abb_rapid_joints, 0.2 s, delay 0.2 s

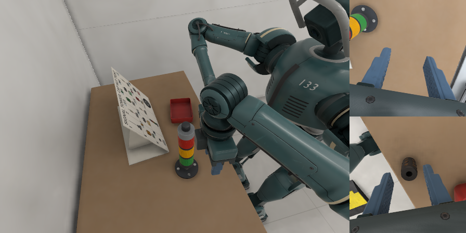R joints 102 43 -129 133 -105 62 12, 299 -169 49, -1 0 -100, 98 -20 -1, 44. L joints 115 40 -91 95 -69 103 -128, 446 175 341, -1 1 -100, 11 99 1, 48. Torso joints 393. Base. Camera 571 388 757, -12 -67 -73, -97 23 -5
T_ROB_R: MoveAbsJ [101.9,43.4,-129.3,132.9,-105.3,61.6,12.0], vmax, fine, tool0;
T_ROB_R: g_MoveTo 43.7;
T_ROB_L: MoveAbsJ [115.4,39.5,-91.3,95.5,-68.6,103.2,-128.1], vmax, fine, tool0;
T_ROB_L: g_MoveTo 47.8;
Set_torso [393.4];
Set_base [0.0,0.0,0.0];

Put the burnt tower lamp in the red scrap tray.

T_ROB_R: MoveAbsJ [92.1,44.6,-125.1,130.1,-111.7,63.8,11.8], vmax, fine, tool0;
Set_base [-0.1,0.0,0.0];
